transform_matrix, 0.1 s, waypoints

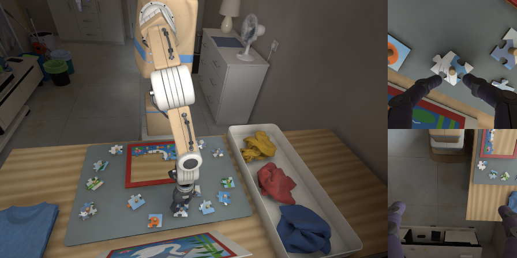R 279 54 616, 0 0 -100, 0 100 0, 126, tips 0 -74 146, 0 74 147. L -37 622 65, 0 -1 -100, -85 -53 1, 28, tips 0 22 146, 0 -22 147. Base. Camera 59 970 805, -21 -71 -68, -98 19 10
right matrix: -1.000 0.000 -0.002 0.279 0.000 1.000 -0.002 0.054 0.002 -0.002 -1.000 0.616; gripper: 0.126; thumb: 0.000 -0.074 0.146; index: 0.000 0.074 0.147
left matrix: 0.528 -0.849 -0.002 -0.037 -0.849 -0.528 -0.006 0.622 0.004 0.005 -1.000 0.065; gripper: 0.028; thumb: 0.000 0.022 0.146; index: 0.000 -0.022 0.147
base: 0.000 0.000 0.000

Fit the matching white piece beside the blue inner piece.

right matrix: -1.000 0.000 -0.001 0.278 0.000 1.000 -0.001 0.054 0.001 -0.001 -1.000 0.616
left matrix: 0.499 -0.866 0.000 -0.036 -0.866 -0.499 0.003 0.622 -0.003 -0.002 -1.000 0.060; thumb: 0.000 0.023 0.146
base: 0.000 0.000 -0.001
